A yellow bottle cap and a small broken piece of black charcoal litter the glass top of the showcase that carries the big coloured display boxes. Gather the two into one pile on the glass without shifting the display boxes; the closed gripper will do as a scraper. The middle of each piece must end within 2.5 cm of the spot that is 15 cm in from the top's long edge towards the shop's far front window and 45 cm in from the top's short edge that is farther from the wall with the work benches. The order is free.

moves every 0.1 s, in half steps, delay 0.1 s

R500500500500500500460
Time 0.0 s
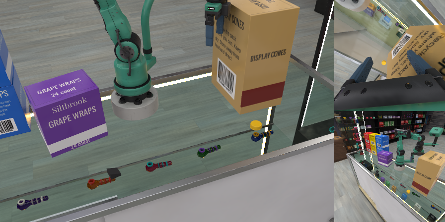C537 R524593458500600500544500590076

R492504488500502502460
R479510472500506502460
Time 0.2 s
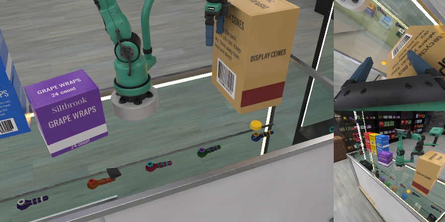C537 R524593458500600500544500590076

R459516446497512504500
R441524420495516507460
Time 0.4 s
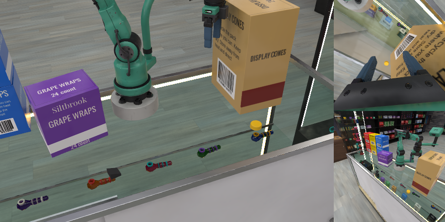C537 R522595454499600500546501589046

R432530404494518509464
R425534397494518509500
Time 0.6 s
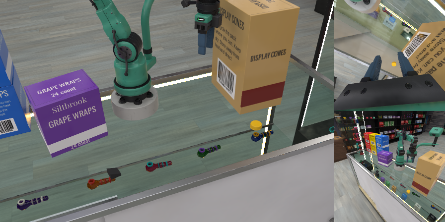C537 R515597445496600498552504586036

R425538401494520509500
R424542407492520509500
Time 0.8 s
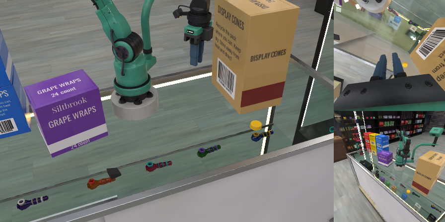C537 R508601434493600497557506582002

R421544412492520509500
R416542415492520509500
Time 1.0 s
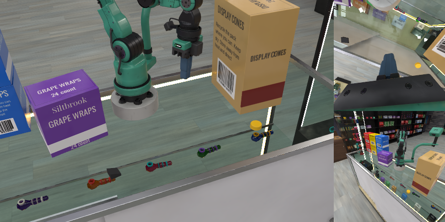C537 R502604427491599496561509578000

R411544410492520509500
R411542406490518508500
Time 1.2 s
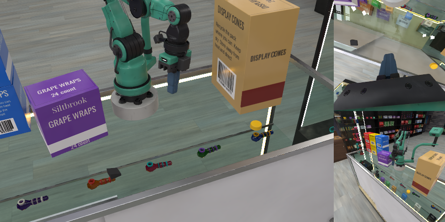C537 R492610416487599494568513572000

R409546406490518510500
R407552410490520510500
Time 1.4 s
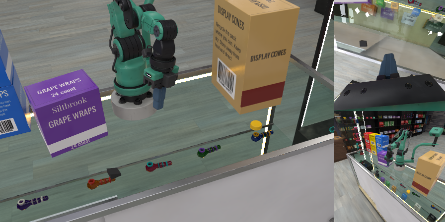C537 R483614406484598492572517567000

R405558420490520508500
R403562431490518508500
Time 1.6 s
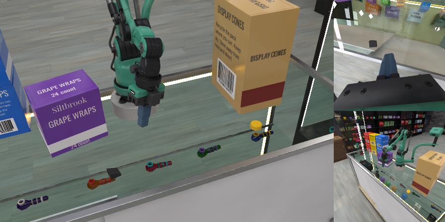C537 R473620397480598490576522561000

R407562442490518508500
R412564447490518508500
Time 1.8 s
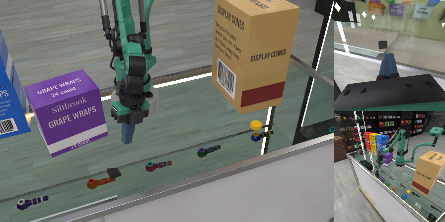C537 R464627390477597488579525555000

R428556460491516506500
R442546473493512505500
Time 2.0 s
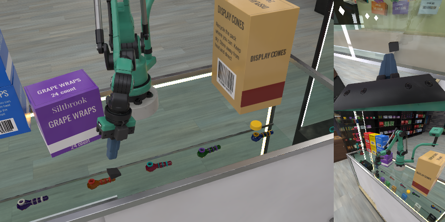C537 R455633385474596487582529550000

R466528488
R485512495498502502500
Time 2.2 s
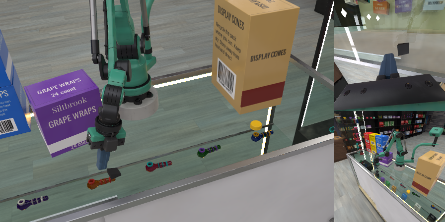C537 R450637383473595486583531546000

R496504497
hold
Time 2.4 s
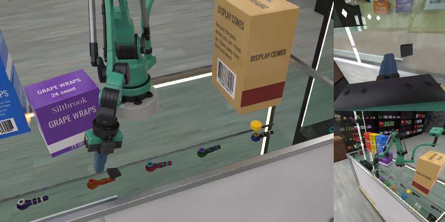C537 R449638383472595485584531545000

hold
R500508500
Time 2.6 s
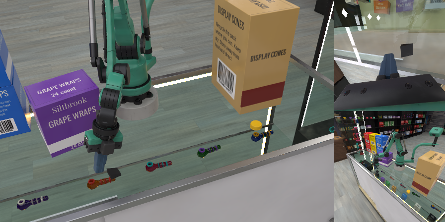C537 R449638382472595485584531545000

R496522499500502500500
R498530500
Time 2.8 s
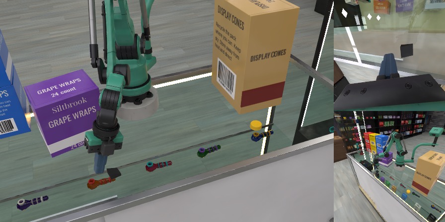C537 R449639382472595485584531545000

R506532503500502500500
R515524509
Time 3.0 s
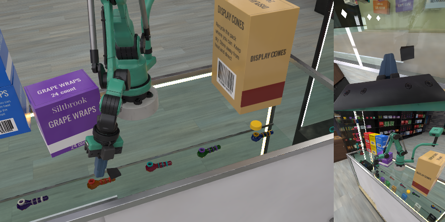C537 R449642382472595485584531544000

R520514512500498500500
R530504514500496500500
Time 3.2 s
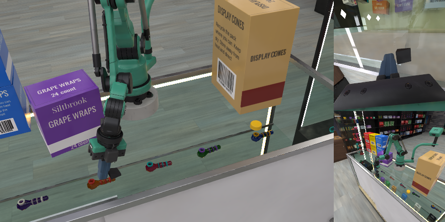C537 R451645383472595486584532544000

R540500515500496500500
R551498522500496500500
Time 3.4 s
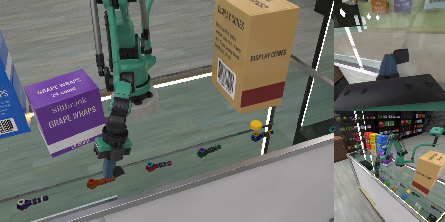C537 R454645385472595485583532546000

R558498529500496500500
R561498534
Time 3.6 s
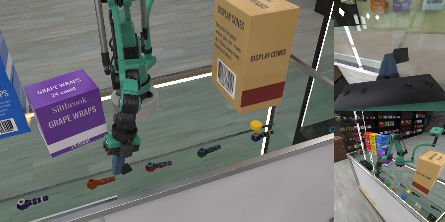C537 R459645387472595484583532547000

R563498534500498498500
R561500534502498498500
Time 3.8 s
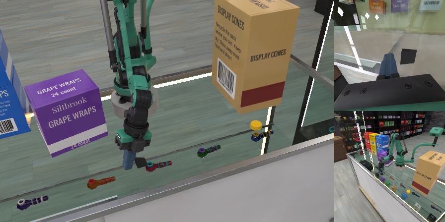C537 R466645391472595484582532547000

R563500536
R561500536500498500500
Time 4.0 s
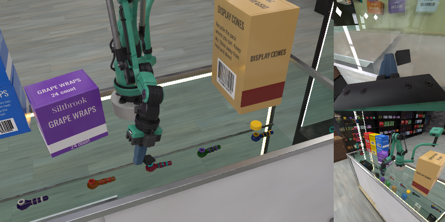C537 R472645395473595485582531548000

R563498536
R561498534
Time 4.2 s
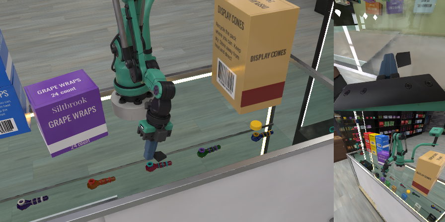C537 R478645399472595484581532549000

R561500536
R559502531
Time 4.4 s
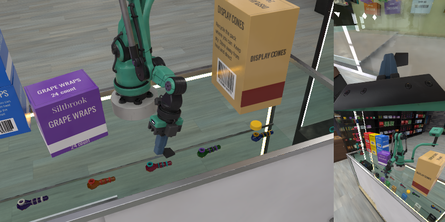C537 R485644403472595484581532549000

R562504530
R560504529
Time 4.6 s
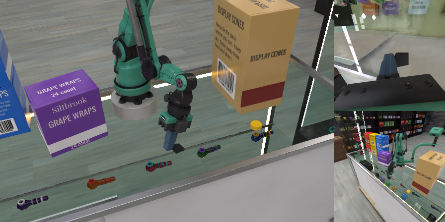C537 R491644406472595484581532549000

R559502531500498498500
R559500531
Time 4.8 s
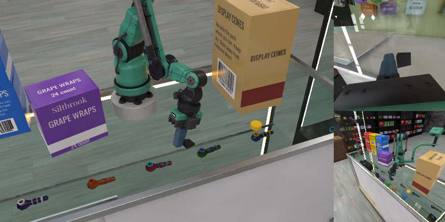C537 R497645409473595484581532549000

R563498532
R563498532
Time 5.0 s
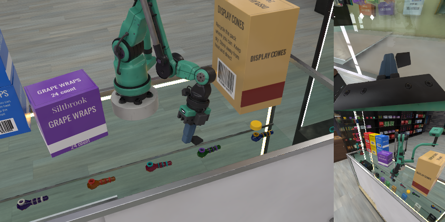C537 R503645413473595484581532549000

R559500533
R551502530
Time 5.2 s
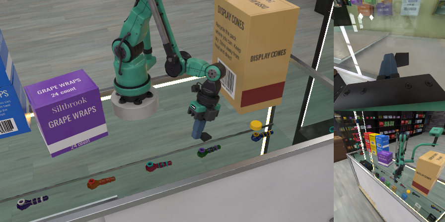C537 R510645416473595483581532549000

R542502526
R531502520
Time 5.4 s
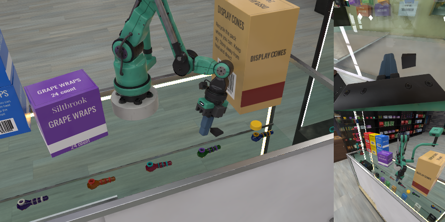C537 R515645420473595484581531549000

R523500516
R514500511
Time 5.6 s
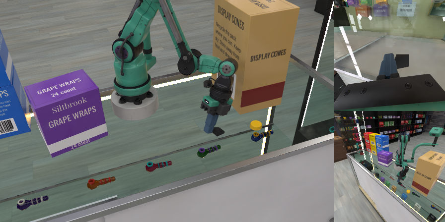C537 R518645422473595484581531549000

R507500505
hold
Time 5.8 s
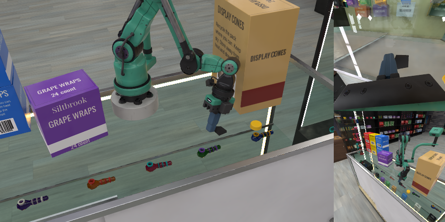C537 R519645423473595484581531549000

hold
R498498500502498500500
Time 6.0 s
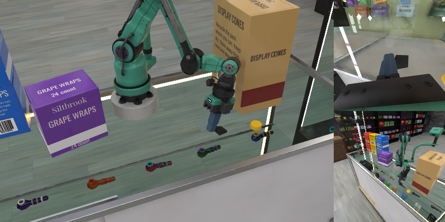C537 R519645423473595484581531549000

R499484496504492501500
R499470494506484499500
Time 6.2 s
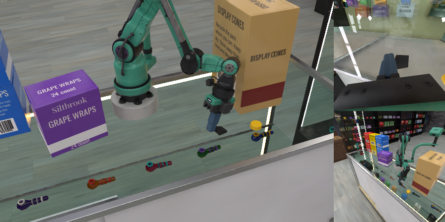C537 R519644423473595484581531550000

R505464493511470498500
R512466492515456497500
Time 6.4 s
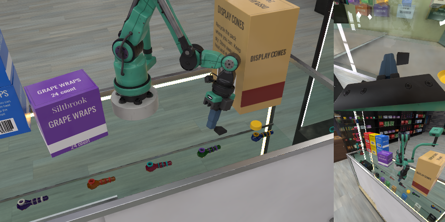C537 R519641422475596485577529557000

R520470491517446495500
R526474493517442495500
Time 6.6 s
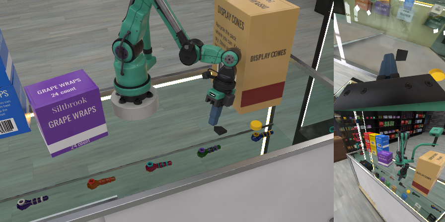C537 R521637421478597487566525571000

R532480492516440493500
R536486492516442493500
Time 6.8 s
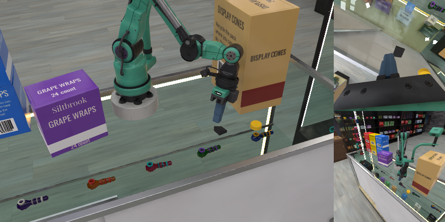C537 R524635420483598489550519585000

R540490491514440492500
R542492493512440492500
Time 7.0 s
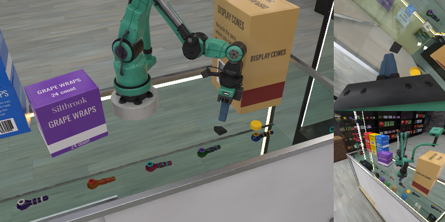C537 R528633419488599491531512594000

R541494497510440492500
R540496501510440492500
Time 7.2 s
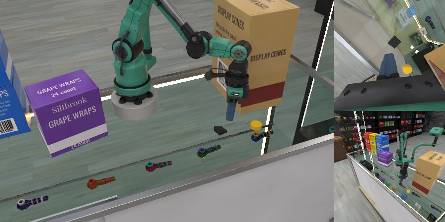C537 R532633419492599493511508599000

R540498501508440489500
R540500501506440489500
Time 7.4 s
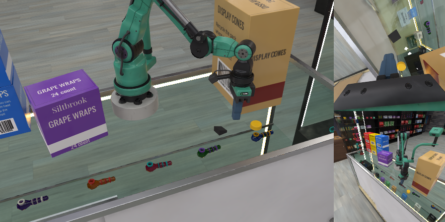C537 R536632419496600495490505599000

R540502503506440489500
R540504505504438489500
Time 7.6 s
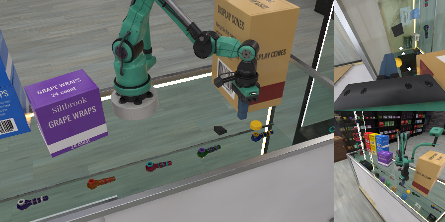C537 R540632419501600497469503595000

R542506506503440486500
R542508506501440486500
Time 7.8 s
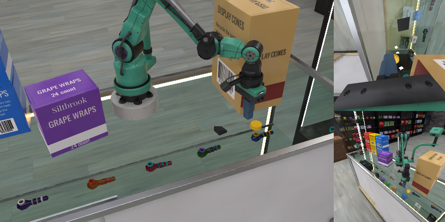C537 R544633420506600499449504586000

R542510506501440486500
R539510507499440486500
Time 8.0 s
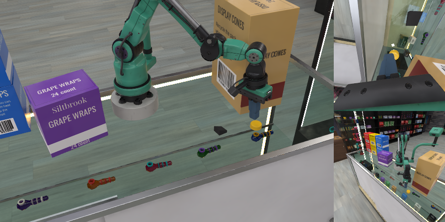C537 R549634421511599501432506573000

R539510511497440485500
R538512513495440485500
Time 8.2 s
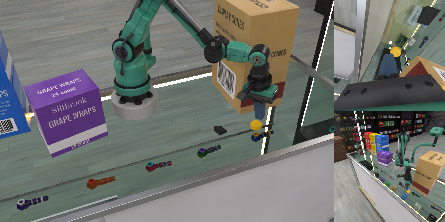C537 R553635422515599504419510558000

R534514514495442485500
R530512516495446485500
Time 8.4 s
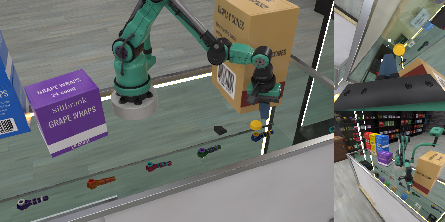C537 R557636423519598506409516539000

R522510514494456487500
R514508513496470491500
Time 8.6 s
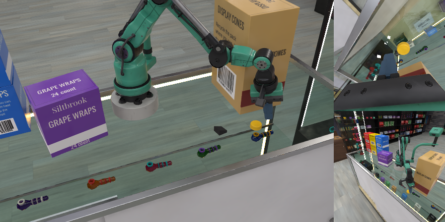C537 R560637425523597508405521521000

R507506507499484496500
R502502502500494498500
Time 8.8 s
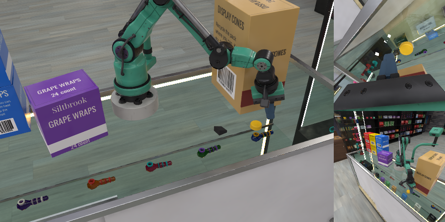C537 R561638426525596509404524512000

R500500500
hold
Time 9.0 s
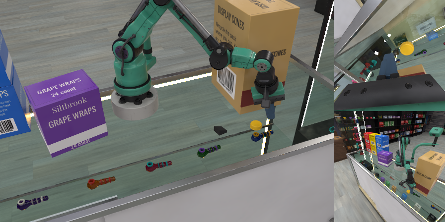C537 R561638426525596509404524511000

R500502500
R502514500
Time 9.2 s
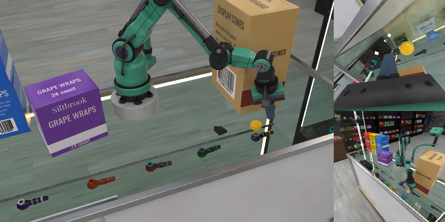C537 R561638426526596509404525511000

R502526500
R498530502500498500500
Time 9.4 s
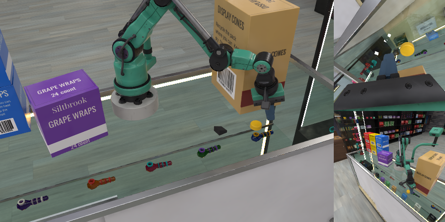C537 R561640426526596509404524511000

R489526502
R481516503
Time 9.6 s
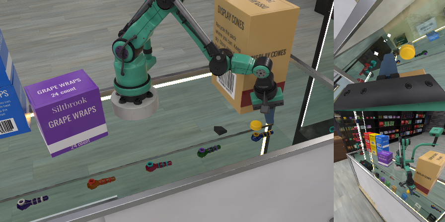C537 R561643427526596510404525510000

R475506506
R462500505
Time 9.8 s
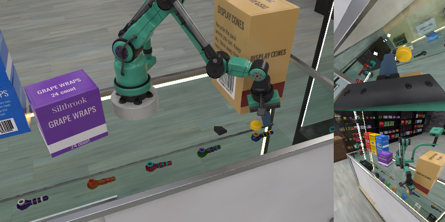C537 R559645427526596510404525510000

R451500503
R442502504
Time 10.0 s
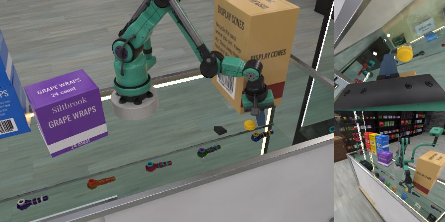C537 R554644427526596510404525510000

R440502505
R444500506
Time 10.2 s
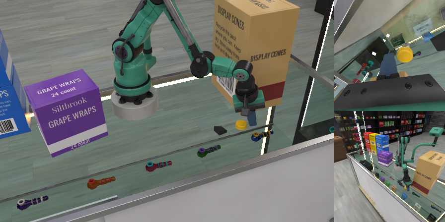C537 R548645428526596510404525510000

R452498505
R465500504
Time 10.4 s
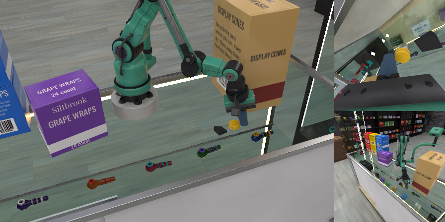C537 R543645428526596510404525510000

R477502502
R488502500
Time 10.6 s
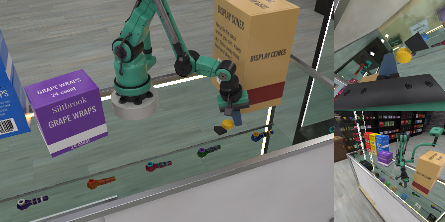C537 R539645428526596510404525510000

hold
hold
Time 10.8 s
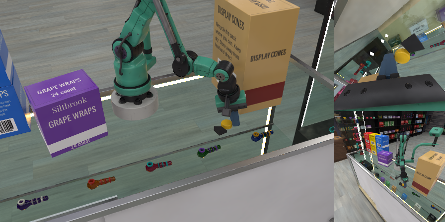C537 R538645428526596510404525510000

hold
R506478501
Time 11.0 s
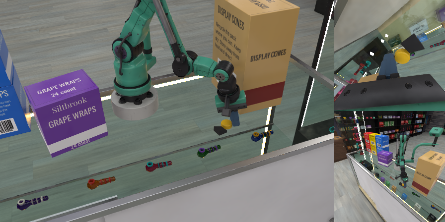C537 R538645428525596510404525510000

R512456500500500500540
R516434501500500500540
